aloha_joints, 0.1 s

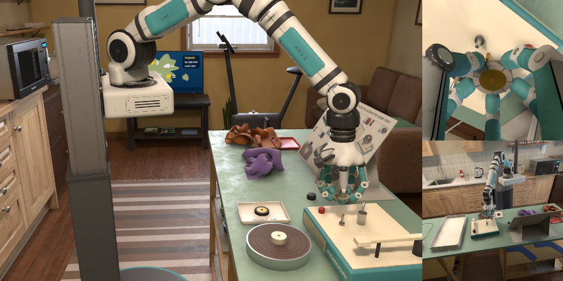R joints 44 54 80 -1 40 -104, 516 -469 126, 7 -6 -100, 49 87 -2, 40, tips 0 -27 147, 26 -8 147, 17 23 147, -17 23 147, -27 -8 147. Torso joints 788. Base. Camera -49 -1200 573, 27 90 -33, 96 -28 1
[0.771, 0.939, 1.404, -0.019, 0.704, -1.812, 0.25, 0.000, -0.027, 0.147, 0.026, -0.008, 0.147, 0.017, 0.023, 0.147, -0.017, 0.023, 0.147, -0.027, -0.008, 0.147, 0.788, 0.000, 0.000, 0.000]

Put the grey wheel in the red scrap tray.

[0.722, 0.824, 1.617, -0.025, 0.473, -1.802, 0.16, 0.000, -0.022, 0.145, 0.022, -0.007, 0.144, 0.013, 0.018, 0.145, -0.013, 0.017, 0.145, -0.020, -0.007, 0.145, 0.788, 0.000, 0.000, 0.000]
